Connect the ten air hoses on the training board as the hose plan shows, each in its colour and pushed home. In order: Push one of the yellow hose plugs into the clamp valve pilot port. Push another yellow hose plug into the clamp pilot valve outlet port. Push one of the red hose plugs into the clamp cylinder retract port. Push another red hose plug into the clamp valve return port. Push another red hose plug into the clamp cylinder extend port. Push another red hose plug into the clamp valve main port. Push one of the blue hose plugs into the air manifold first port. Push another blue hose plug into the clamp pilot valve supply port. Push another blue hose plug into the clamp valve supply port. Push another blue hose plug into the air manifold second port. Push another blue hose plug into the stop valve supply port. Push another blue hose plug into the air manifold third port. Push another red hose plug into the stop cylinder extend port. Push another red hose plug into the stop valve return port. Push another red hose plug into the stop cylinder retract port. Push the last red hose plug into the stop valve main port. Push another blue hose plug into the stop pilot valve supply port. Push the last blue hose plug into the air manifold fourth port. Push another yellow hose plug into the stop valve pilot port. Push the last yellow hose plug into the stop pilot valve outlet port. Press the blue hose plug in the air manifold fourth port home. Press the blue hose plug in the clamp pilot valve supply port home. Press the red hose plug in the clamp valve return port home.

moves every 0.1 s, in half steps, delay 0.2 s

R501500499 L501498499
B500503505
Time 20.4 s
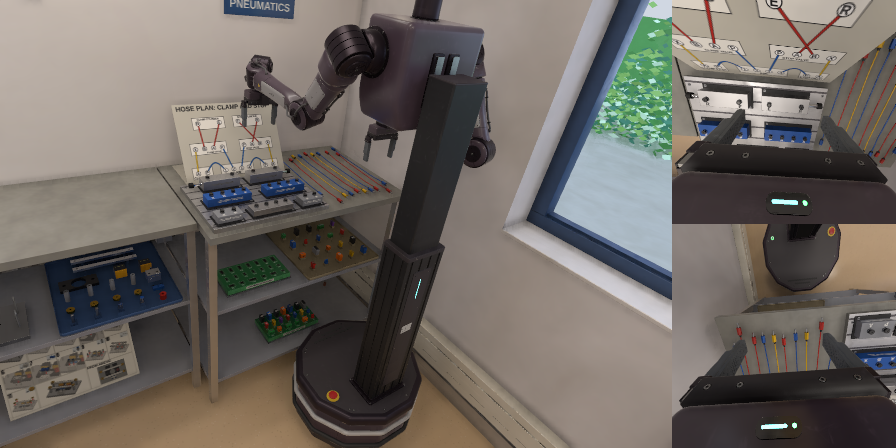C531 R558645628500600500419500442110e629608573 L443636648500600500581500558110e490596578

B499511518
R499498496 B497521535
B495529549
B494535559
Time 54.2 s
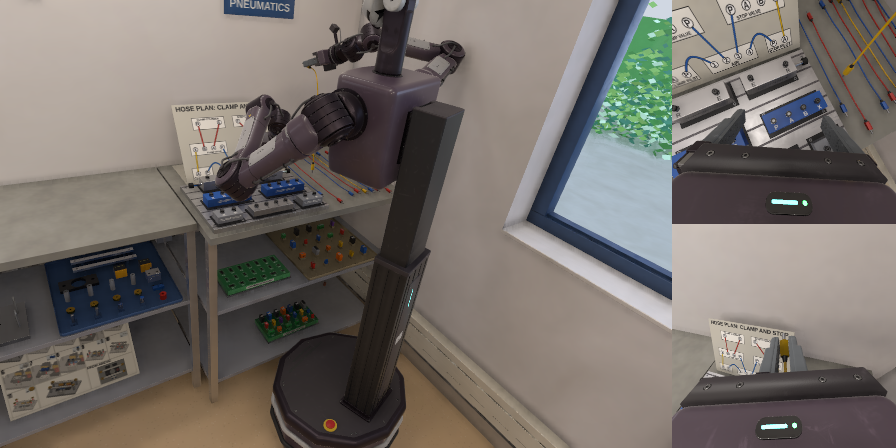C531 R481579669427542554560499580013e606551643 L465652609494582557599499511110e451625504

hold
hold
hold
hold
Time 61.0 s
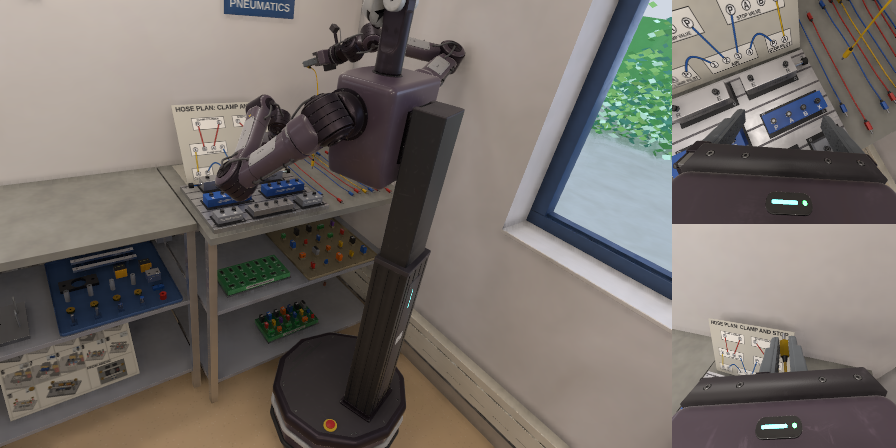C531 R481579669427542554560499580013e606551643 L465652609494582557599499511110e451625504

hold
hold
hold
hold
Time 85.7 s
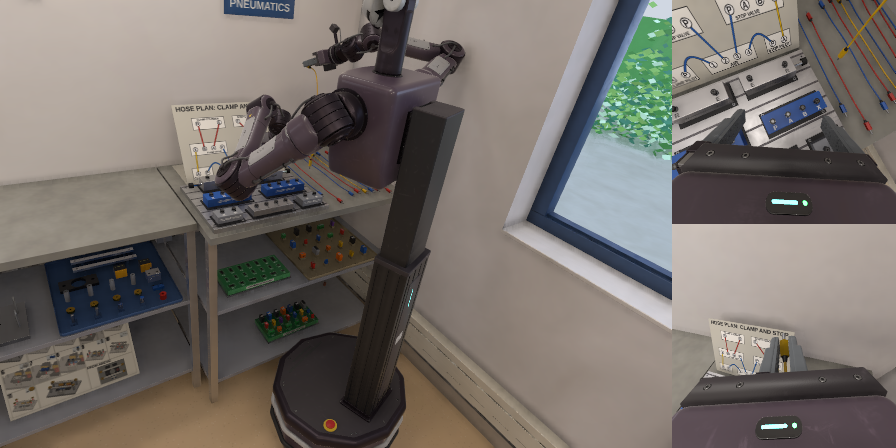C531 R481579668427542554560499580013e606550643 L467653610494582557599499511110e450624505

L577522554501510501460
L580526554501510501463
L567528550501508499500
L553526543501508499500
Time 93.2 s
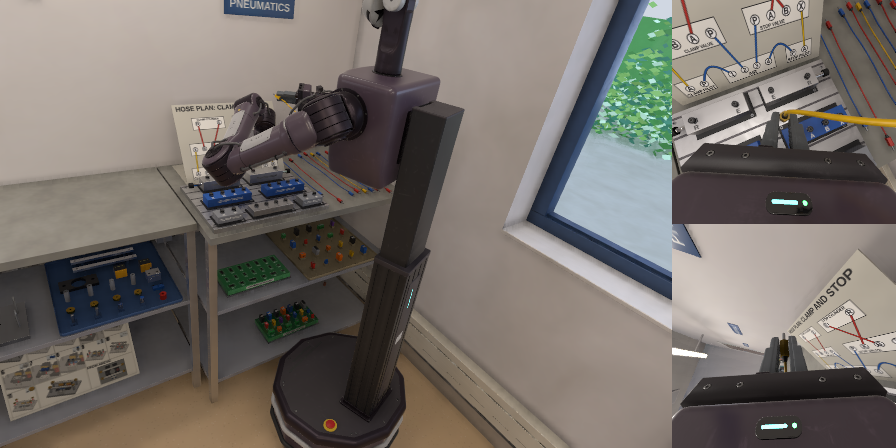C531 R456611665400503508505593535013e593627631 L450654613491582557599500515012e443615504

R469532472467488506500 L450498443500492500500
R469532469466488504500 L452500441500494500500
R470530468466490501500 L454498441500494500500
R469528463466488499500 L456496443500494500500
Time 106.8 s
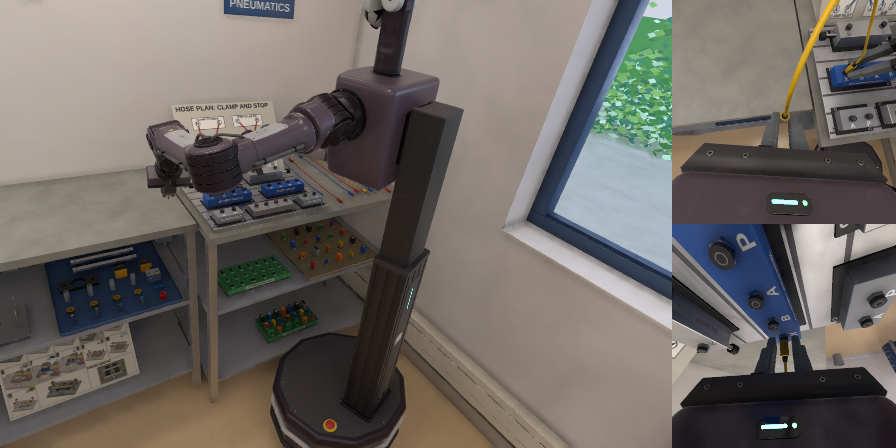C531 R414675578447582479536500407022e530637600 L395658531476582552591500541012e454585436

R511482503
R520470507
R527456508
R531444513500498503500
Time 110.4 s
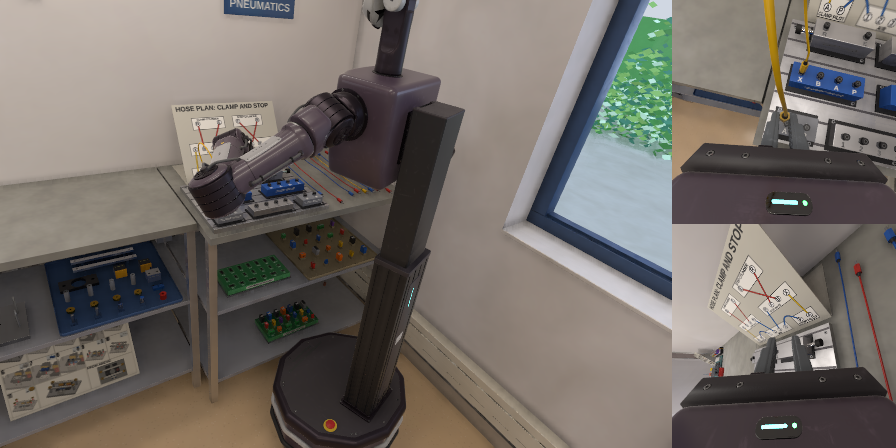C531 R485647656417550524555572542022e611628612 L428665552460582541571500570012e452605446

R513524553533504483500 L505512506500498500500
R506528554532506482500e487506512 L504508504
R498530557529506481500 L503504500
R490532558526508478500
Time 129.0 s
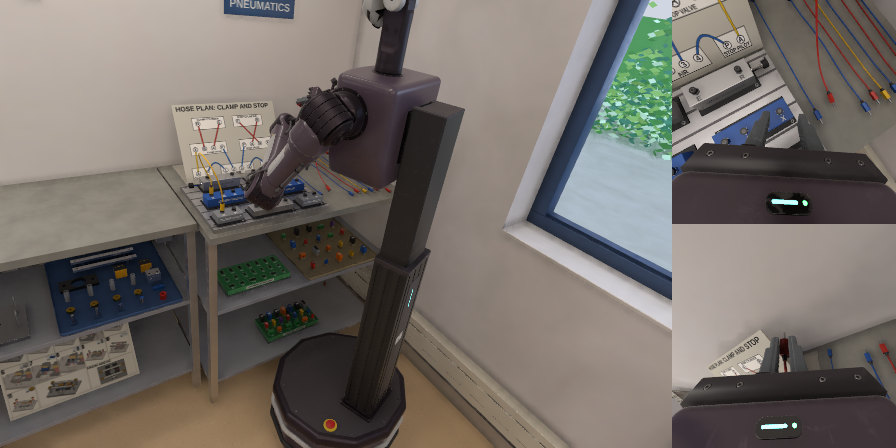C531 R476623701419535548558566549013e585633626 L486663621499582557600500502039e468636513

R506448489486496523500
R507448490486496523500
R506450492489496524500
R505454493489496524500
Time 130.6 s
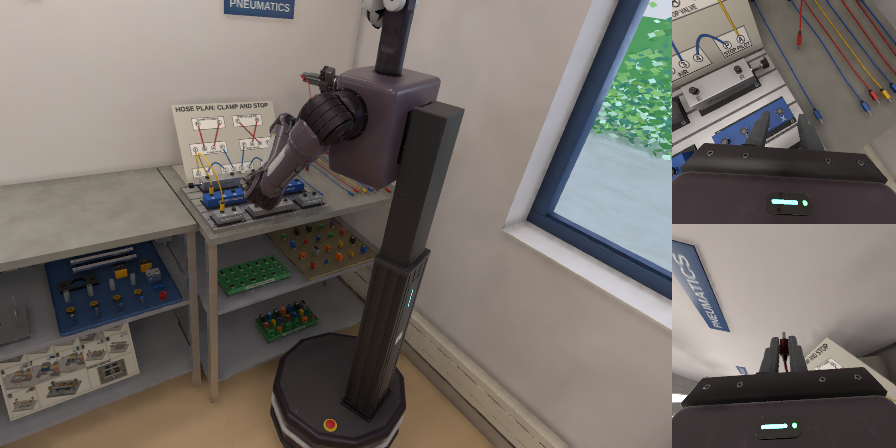C531 R478596698406500535511595529013e576638622 L486663621499582557600500502039e468636513

R500496494
hold
R500498494
hold
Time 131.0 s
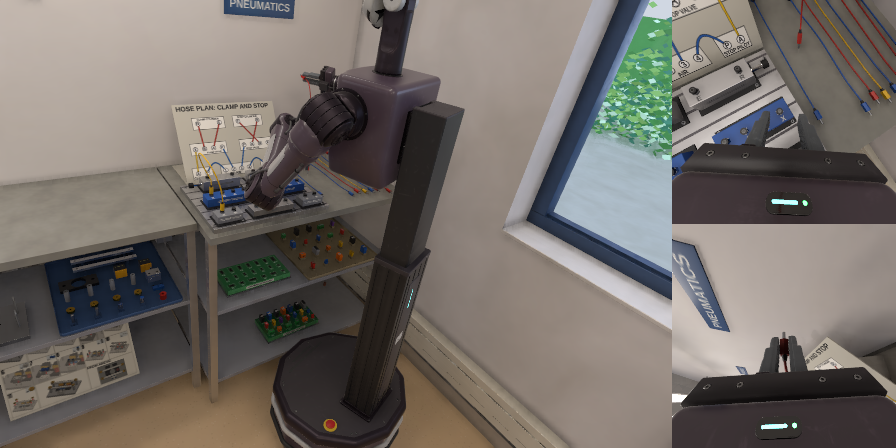C531 R478595698406500535511595529013e576638622 L486663621499582557600500502039e468636513

hold
hold
hold
hold
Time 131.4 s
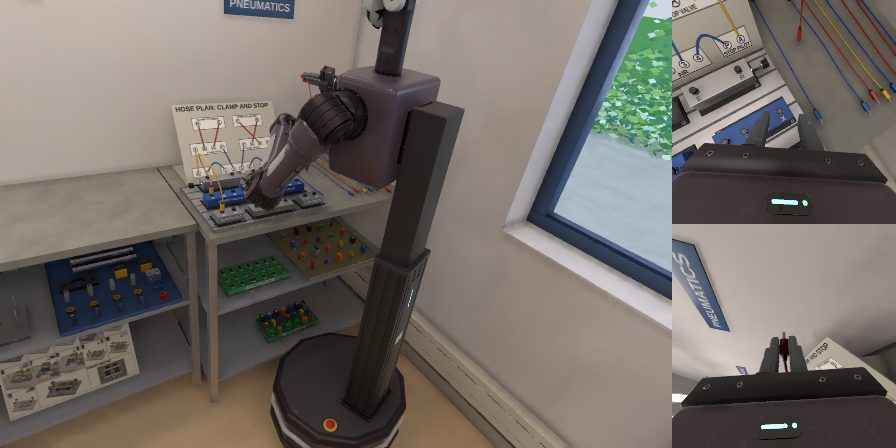C531 R478596698406501535511595529013e576638622 L486663621499582557600500502039e468636513

hold
hold
hold
hold
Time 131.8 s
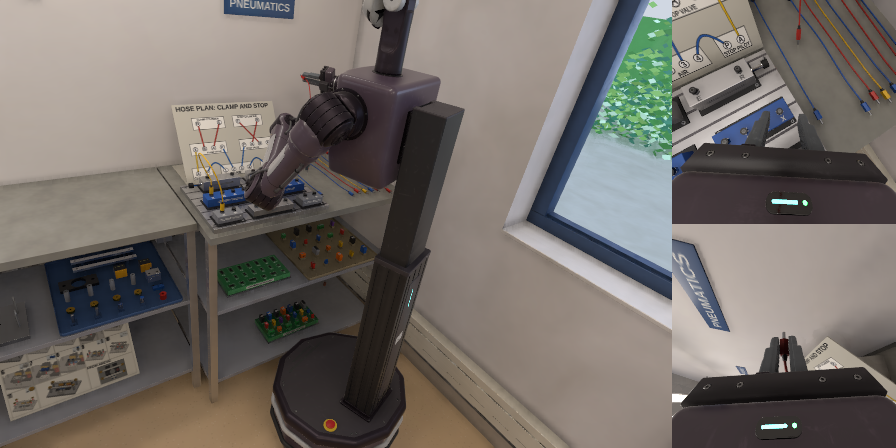C531 R478596698406501535512595529013e576638622 L486663621499582557600500502039e468636513

hold
hold
hold
hold
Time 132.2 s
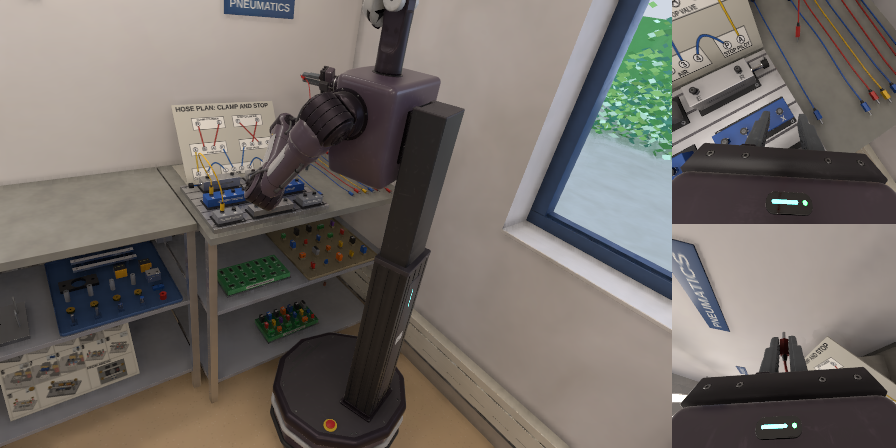C531 R478596698406501535511595529013e576638622 L486663621499582557600500502039e468636513

hold
hold
hold
hold
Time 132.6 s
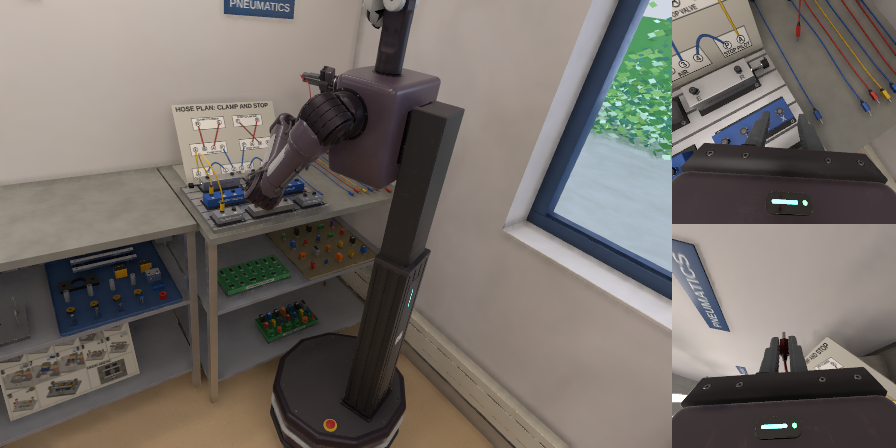C531 R478596698406501535512595529013e576638622 L486663621499582557600500502039e468636513

hold
hold
hold
hold
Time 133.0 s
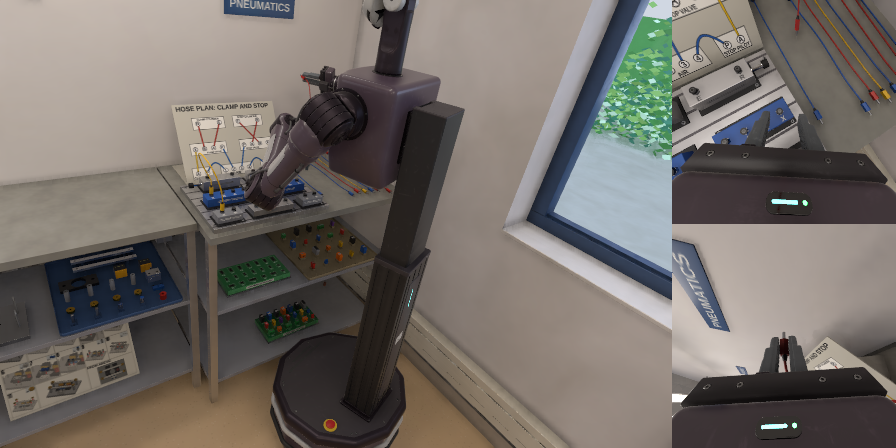C531 R478596698406501535512595529013e576638622 L486663621499582557600500502039e468636513

hold
hold
hold
hold
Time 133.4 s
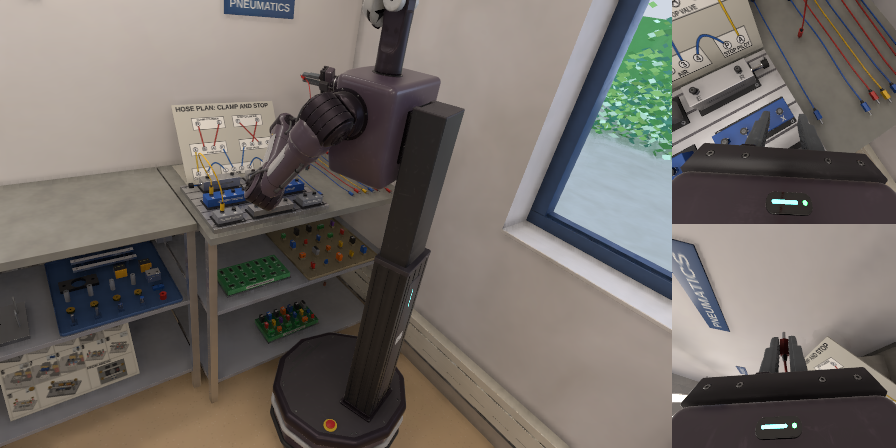C531 R478596698406501535512595529013e576638622 L486663621499582557600500502039e468636513

hold
hold
hold
hold
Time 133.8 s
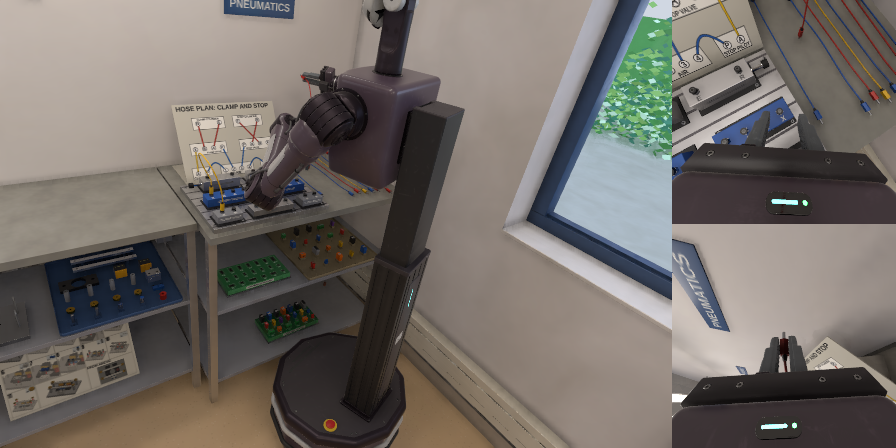C531 R478596698406501535511595529013e576638622 L486663621499582557600500502039e468636513

hold
hold
hold
hold
hold
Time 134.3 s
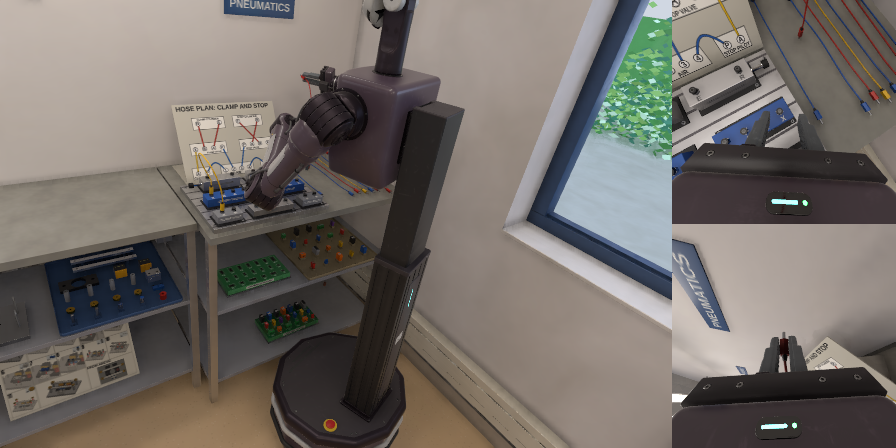C531 R478596698406501535512595529013e576638622 L486663621499582557600500502039e468636513

R503494494
R505492493
R506490489
R509488486
R512484484
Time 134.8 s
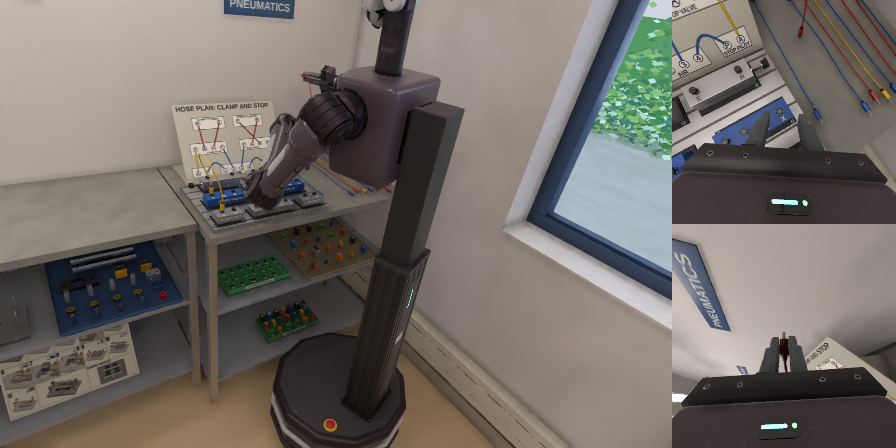C531 R479595697406501535511595529013e576638622 L486663621499582557600500502039e468636513

R514484482
R512484484
R509484486
R506488489
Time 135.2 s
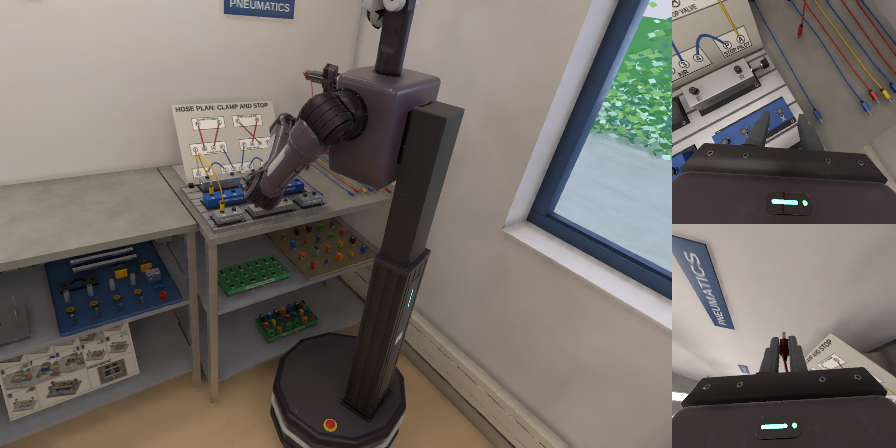C531 R481592694407501536512595529013e577638621 L486662621499582557600500502039e468636513

R506490492
R506488495
R504482496
R500478494
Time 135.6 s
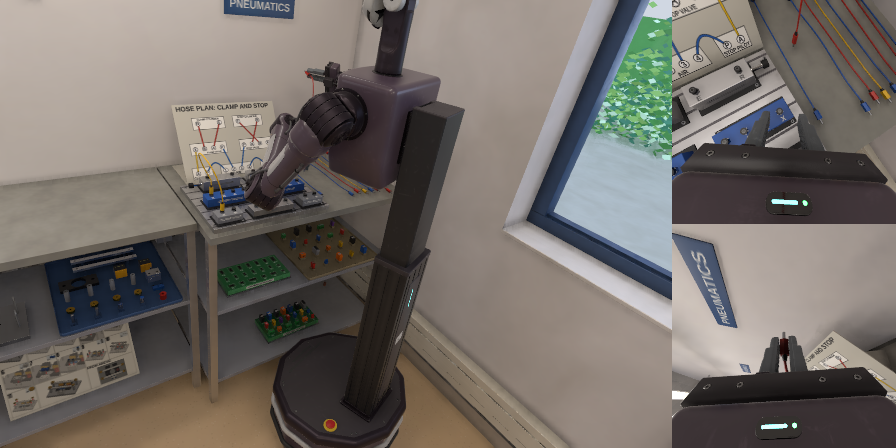C531 R483590693406501535512595529013e578638621 L486663621499582557600500502039e468636513

R500476492
R498478486
R498480483
R498480477
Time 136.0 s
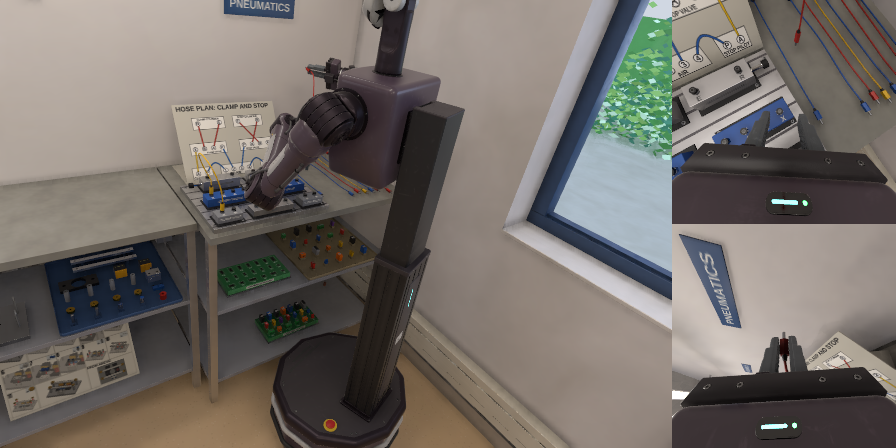C531 R483586692406501535511595529013e578636623 L486663621499582557600500502039e468636513

R496480471
R493480469e489502500
R493480466
R492480461
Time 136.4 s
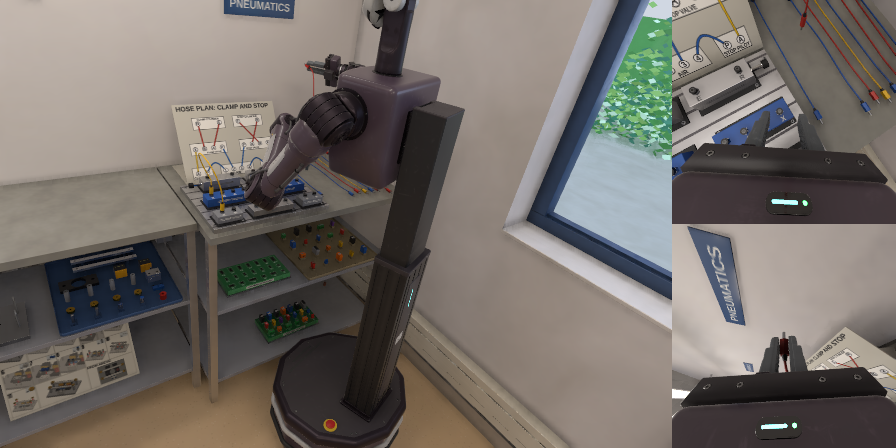C531 R482582687407501536512595529013e578636624 L486662621499582557600500502039e468636513

R490480460
R491480457
R492482456
R493488457
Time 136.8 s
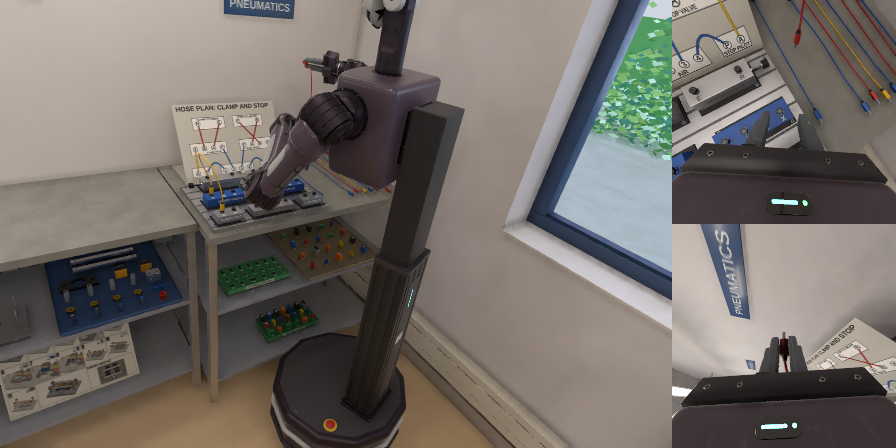C531 R479578680407501536512595529013e576637624 L486663621499582557600500502039e468636513

R495494462
R496496469
R494498473
R495498477
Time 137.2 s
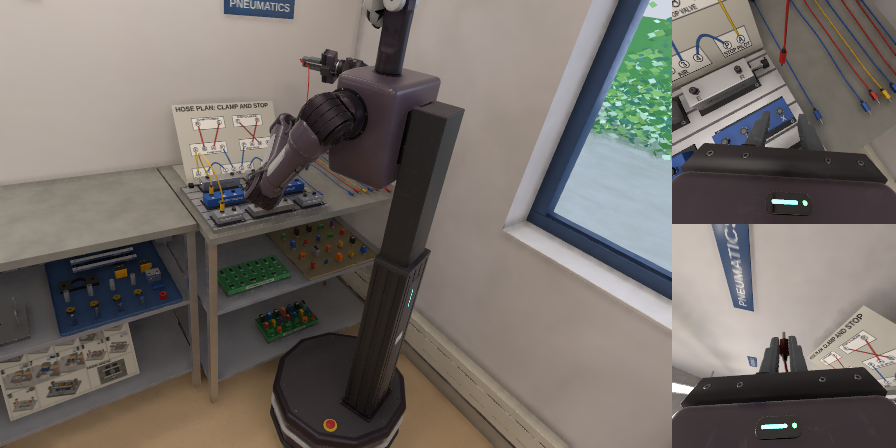C531 R478576672407501536512595529013e576638622 L486663621499582557600500502039e468636513

R498498483
R501498486
R500496489
hold
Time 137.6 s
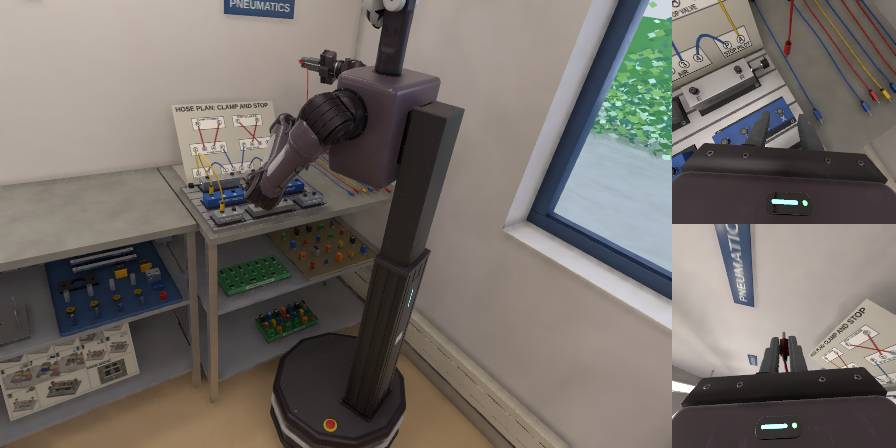C531 R477576668406501535512595529013e576638621 L486663621499582557600500502039e468636513

R499498496
hold
hold
hold
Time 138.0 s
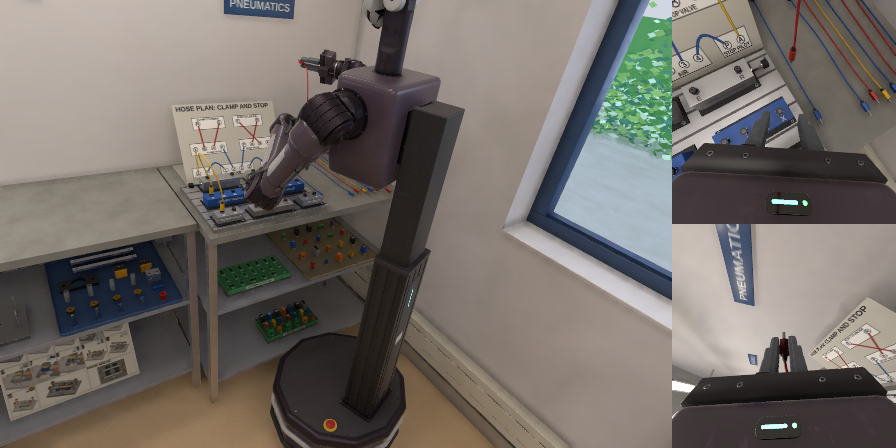C531 R477576667406501535512595529013e576638621 L486662621499582557600500502039e468636513

hold
hold
hold
hold
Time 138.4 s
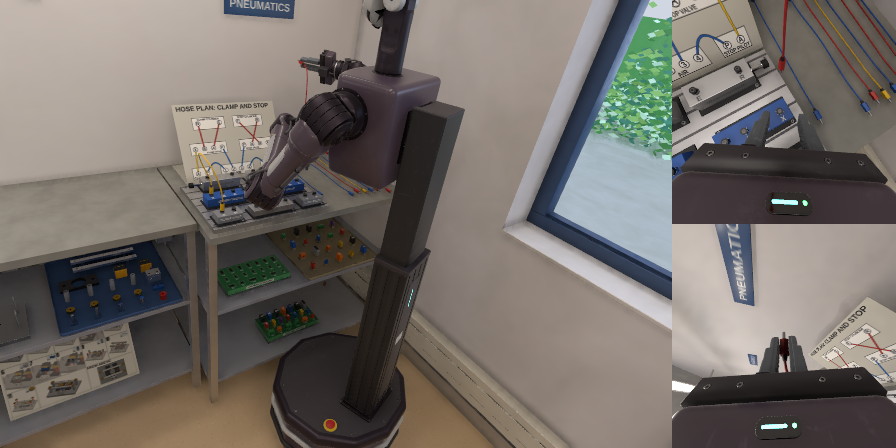C531 R477576667406501535512595529013e576639621 L486662621499582557600500502039e468636513

hold
hold
hold
hold
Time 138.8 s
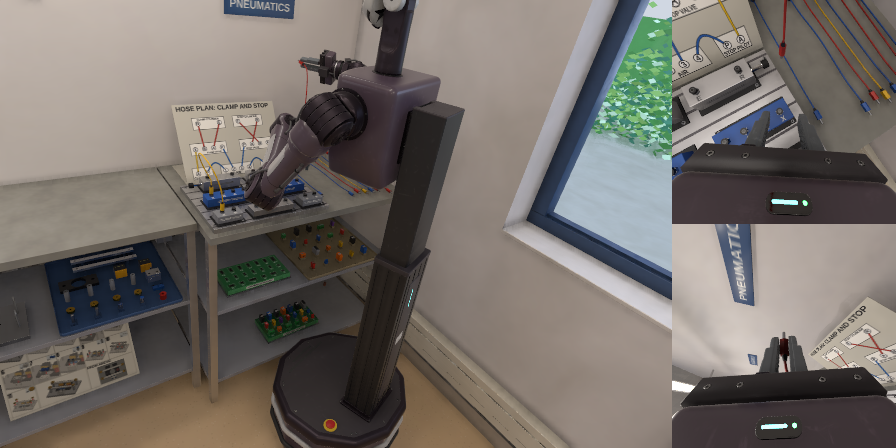C531 R477576667406501535512595529013e576639621 L486663621499582557600500502039e468636513

hold
hold
hold
hold
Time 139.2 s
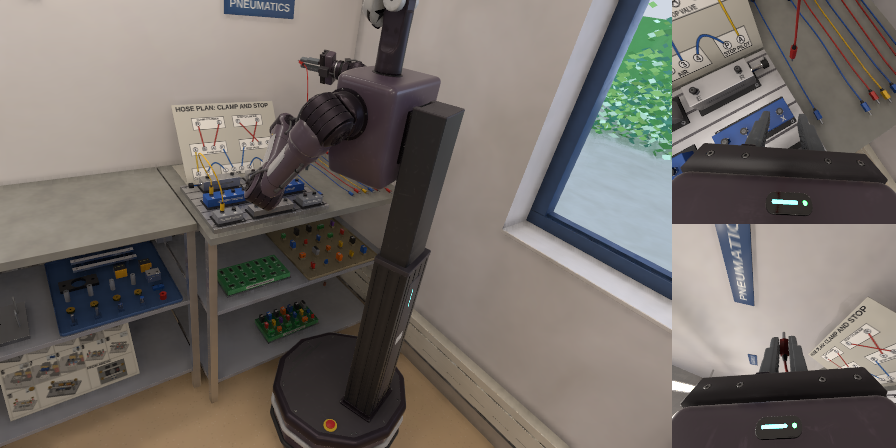C531 R477576667406501535512595529013e576639621 L486663621499582557600500502039e468636513

hold
hold
hold
hold
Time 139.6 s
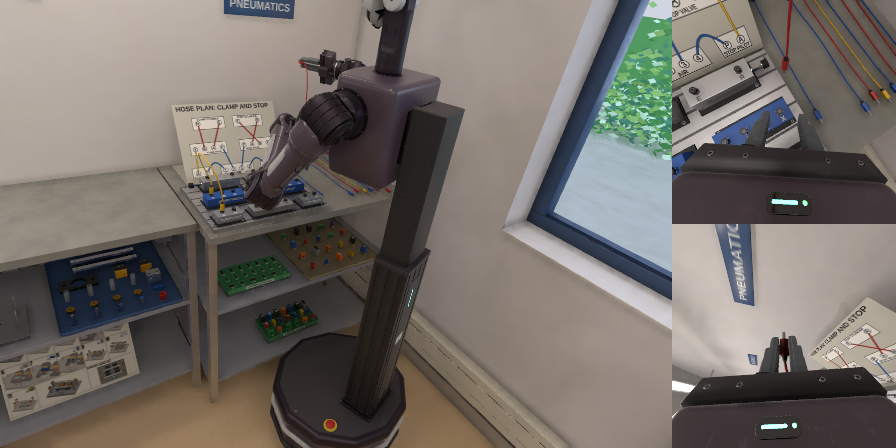C531 R477576667406501535512595529013e576639621 L486663621499582557600500502039e468636513

hold
hold
hold
hold
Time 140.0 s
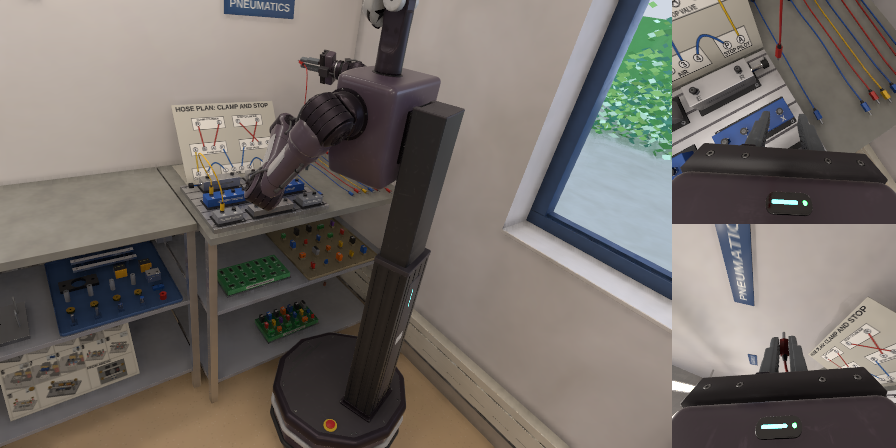C531 R477576667406501535512595529013e576639621 L486663621499582557600500502039e468636513

hold
hold
hold
hold
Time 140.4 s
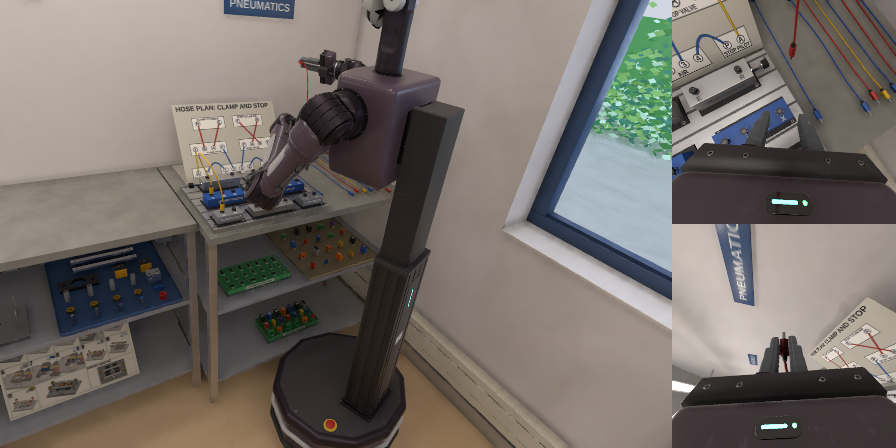C531 R477576667406501535512595529013e576639621 L486663621499582557600500502039e468636513

hold
hold
hold
hold
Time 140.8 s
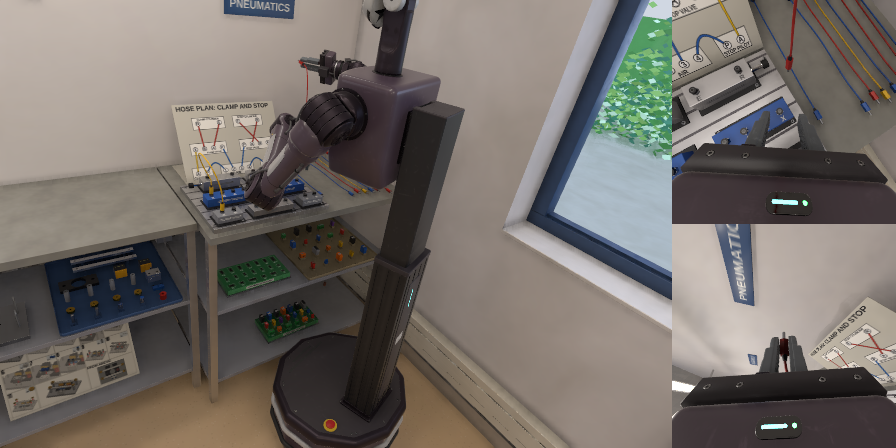C531 R477576667406501535512595529013e576639621 L486663621499582557600500502039e468636513

hold
hold
hold
hold
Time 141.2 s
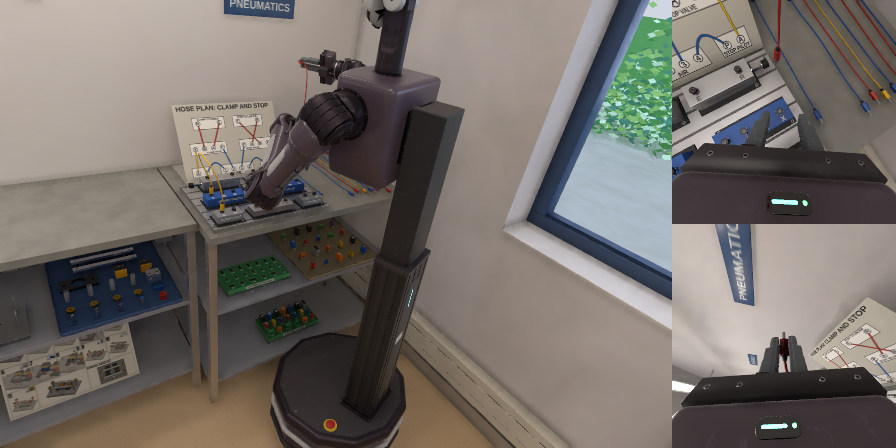C531 R477576667406501535512595529013e576639621 L486663621499582557600500502039e468636513

hold
hold
hold
hold
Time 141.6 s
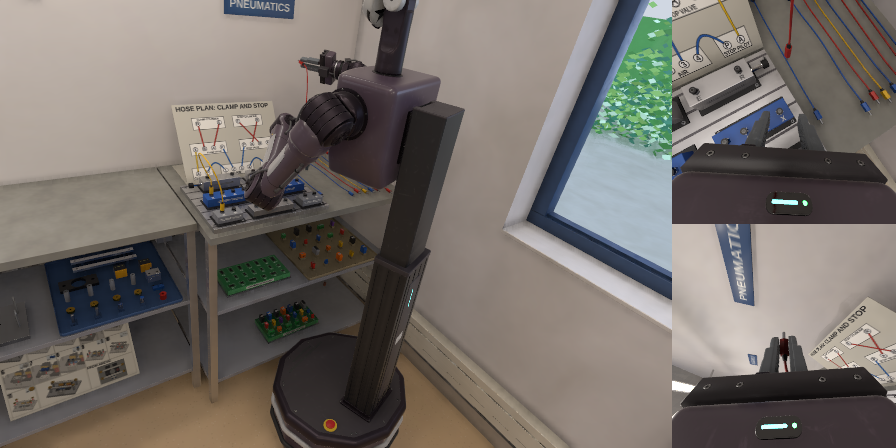C531 R477576667406501535512595529013e576639621 L486663621499582557600500502039e468636513

hold
hold
hold
hold
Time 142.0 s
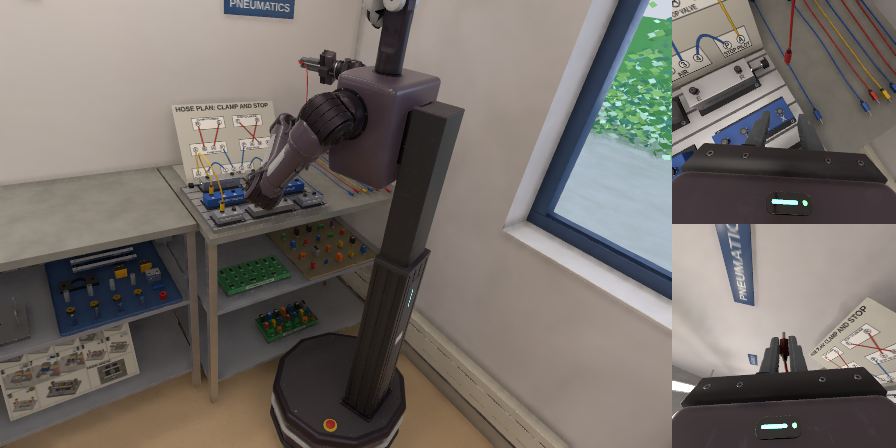C531 R477576667406501535512595529013e576639621 L486663621499582557600500502039e468636513

hold
hold
hold
hold
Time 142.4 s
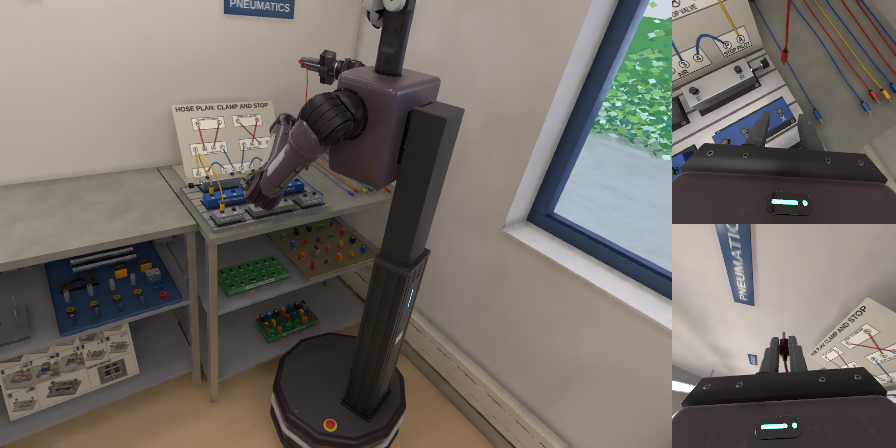C531 R477576667406501535512595529013e576639621 L486663621499582557600500502039e468636513

hold
hold
hold
hold
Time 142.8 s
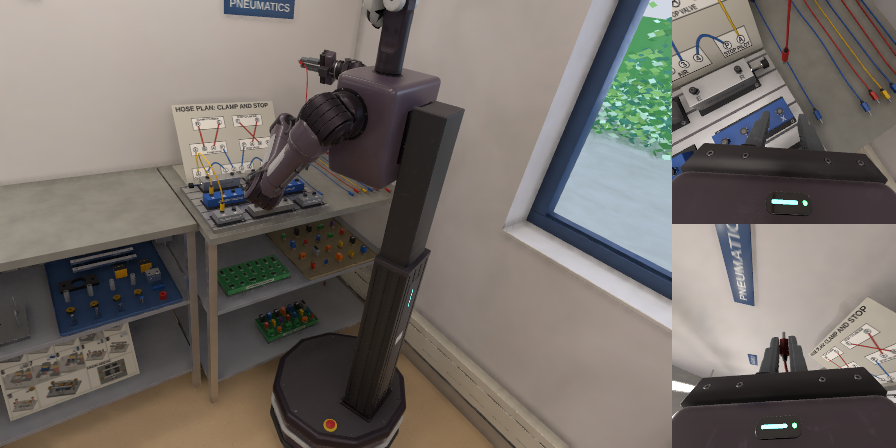C531 R477576667406501535512595529013e576639621 L486663621499582557600500502039e468636513

hold
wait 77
Re492502500 L500504511500500500494
L500512530
L498520545
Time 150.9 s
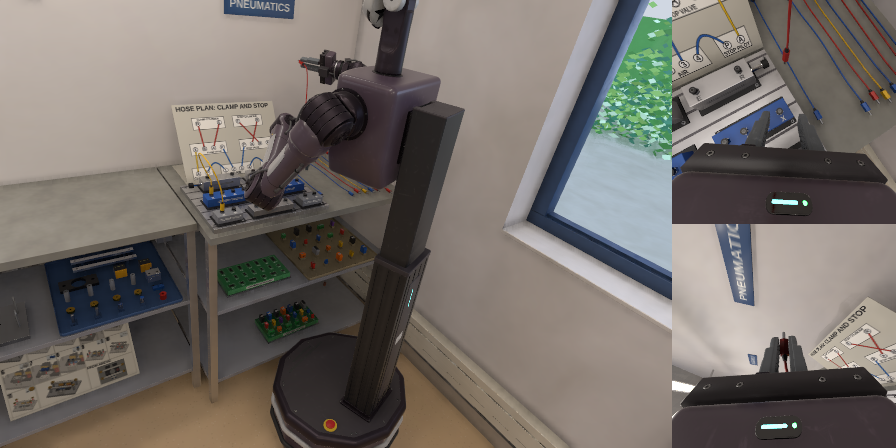C531 R477576667406501535512595529013e576639621 L486663622499582557600500502039e468636513

L496526555501500499504
L499528558
L499526558
L499520552
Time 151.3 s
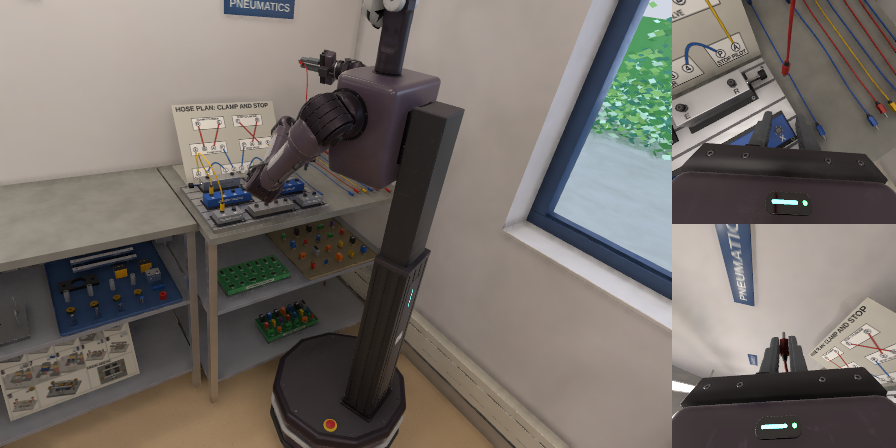C531 R477576667407501535512595529013e575639620 L486668633499582557600499502033e467633519

L500512544501502501494
L499506534
L499502528
L500498524501500499504
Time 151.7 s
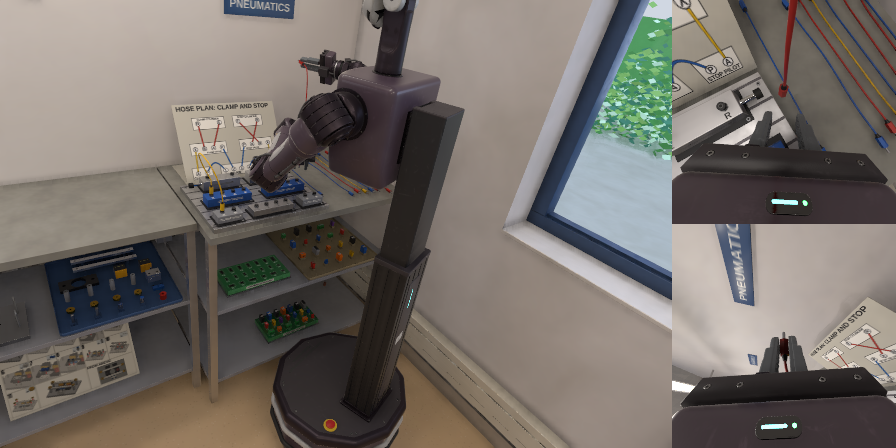C531 R477576667406501535512595529013e575639620 L486672644499582557600500501033e468629528

L500498521
L499498520
L501498518
L502500514
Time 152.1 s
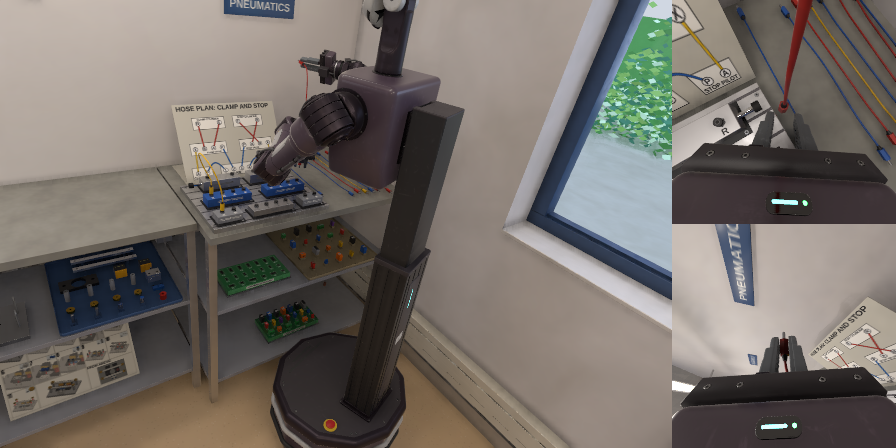C531 R477576667406501535512595529013e575639620 L485673650500582558600499501027e470626533

L502500509
L500500503
hold
hold
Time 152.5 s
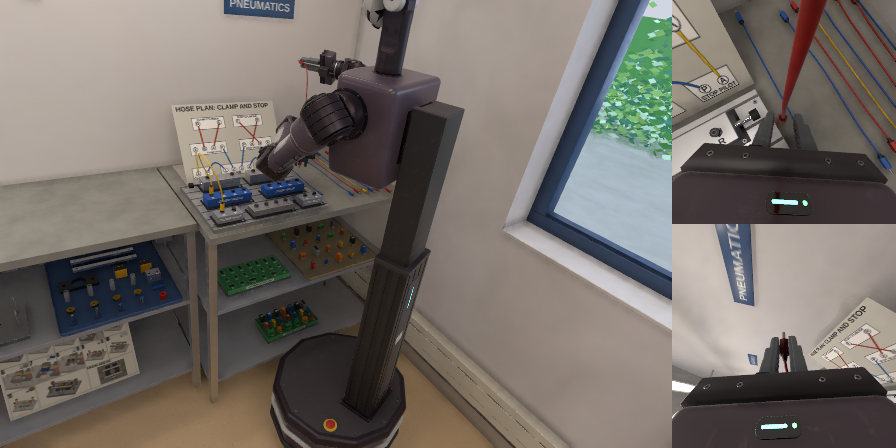C531 R477576667406501535512595529013e575639620 L486673654500582558600499501027e471624537

L502498496500498500472
hold
hold
hold
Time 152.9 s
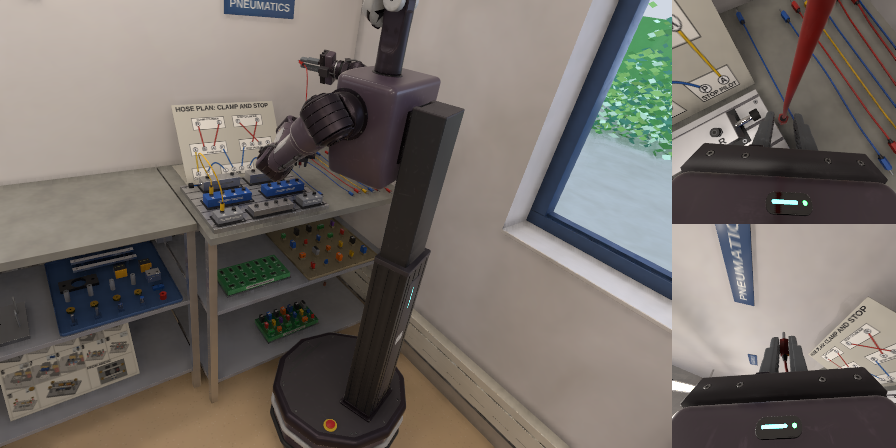C531 R477576667406501535512595529013e575639620 L486673654499582558600499502027e471624537

hold
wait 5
L499496496
hold
hold
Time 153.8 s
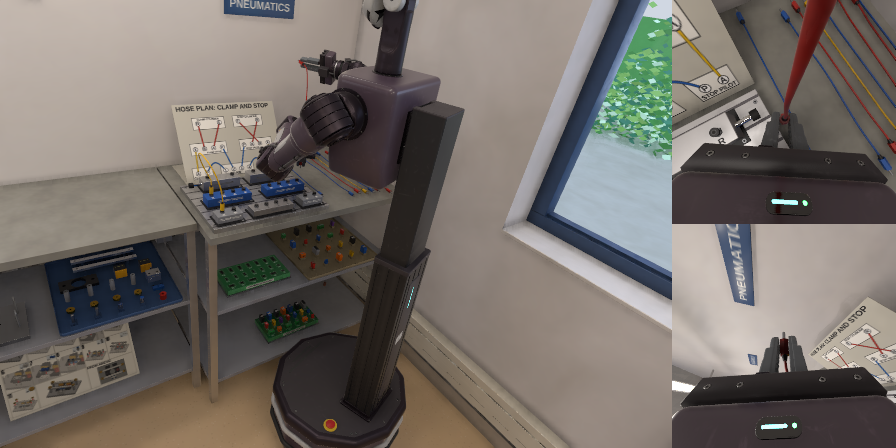C531 R477576667406501535511595529013e575639620 L486673654499582558600499502012e472624537

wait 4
R497504494497500497500 L498492489501498501500
R492510491495502494500 L491486478501494501500
R486518488492502491500 L481480471501490501500
R479526484488502490500 L475474464503486503500
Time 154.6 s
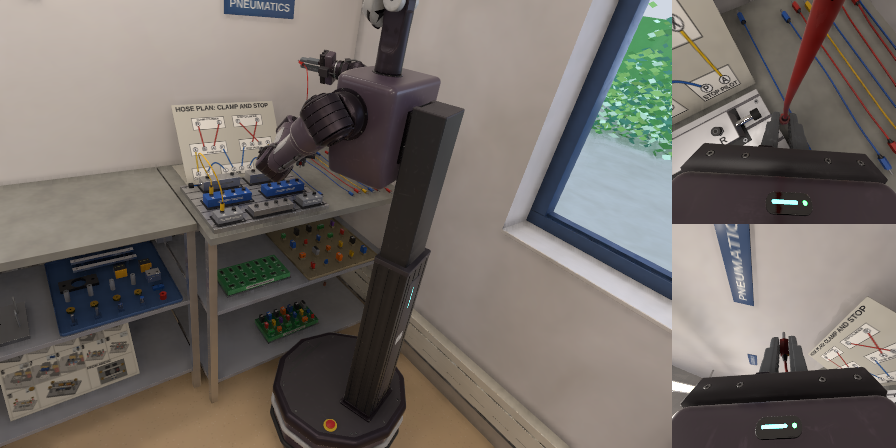C531 R476577667406502535512595528013e575639621 L485673653499582558600500503012e471624536

R474534480484502488500 L470468452501482504500
R467542476481502485500 L466464442501480504500e482516460
R459552476477502483500 L461460430503476503500
R452562474471504483500 L454458420503472500500
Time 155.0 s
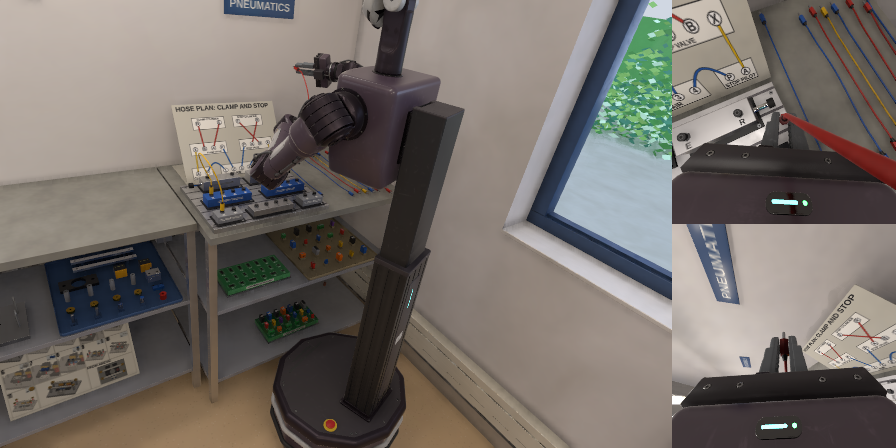C531 R472583665408512536520596519013e574637623 L480667645491581558599502513012e468628529

R449570471470504485500e459500502 L454462417503472500500
R450572470468504486500 L454468420503472500500
R450570472467504487500 L457476423503474497500e518526454
R450568472467504487500 L456482426502474496500
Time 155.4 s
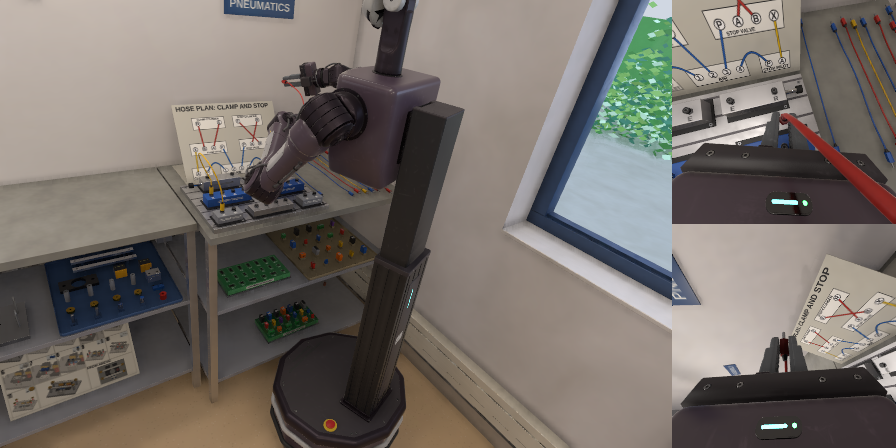C531 R461596660411530534532595498013e568636625 L470659629479579557595502532012e467634516

R449568468466504490500 L459490429499476496500
R448568464466504490500e457508474 L465496429500478494500
R451568461466504490500 L469500434500478494500
R451566458466504490500 L470502438499478496500
